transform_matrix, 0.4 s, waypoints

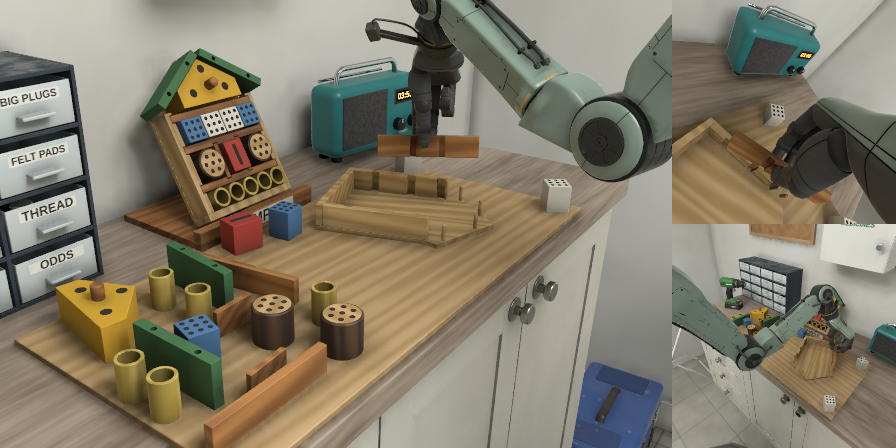R 646 -166 127, -8 9 -99, 52 -85 -12, 6, tips 19 43 148, 30 68 150, 8 68 150, -14 52 68. Base. Camera 4 805 469, 60 -69 -40, -76 -65 0
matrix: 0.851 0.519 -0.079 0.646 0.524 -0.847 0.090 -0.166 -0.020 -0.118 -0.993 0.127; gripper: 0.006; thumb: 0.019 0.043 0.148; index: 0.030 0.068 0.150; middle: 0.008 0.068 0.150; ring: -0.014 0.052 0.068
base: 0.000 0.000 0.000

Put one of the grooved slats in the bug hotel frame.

matrix: 0.552 0.829 -0.090 0.659 0.834 -0.551 0.031 -0.136 -0.024 -0.092 -0.995 0.127; gripper: 0.000; thumb: 0.022 0.065 0.140; index: 0.028 0.056 0.145; middle: 0.007 0.057 0.144; ring: -0.014 0.052 0.067
